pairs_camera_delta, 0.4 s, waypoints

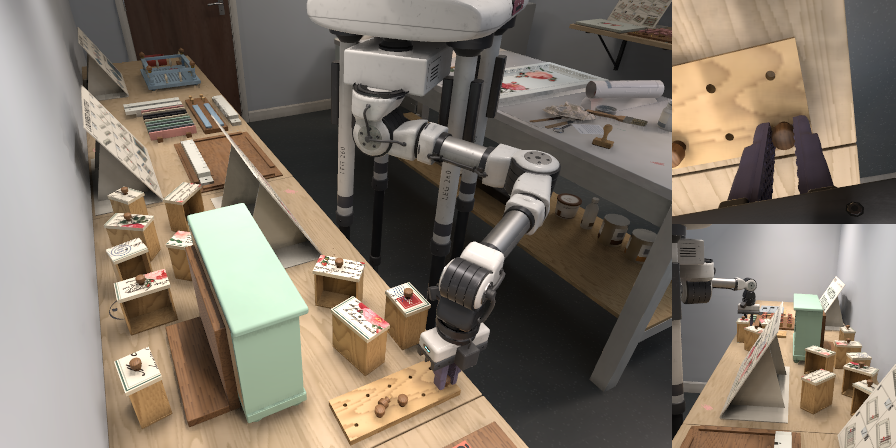R 197 278 823, -1 84 55, 90 -24 37, 16. Base. Camera 718, 0 -83 -55

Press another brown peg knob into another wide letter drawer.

position x=-11 y=-130 z=-80 rotation rx=+0.1 ry=+0.0 rz=-0.2 grip=-16 | base forward=+0 left=+0 turn_left=+0.0
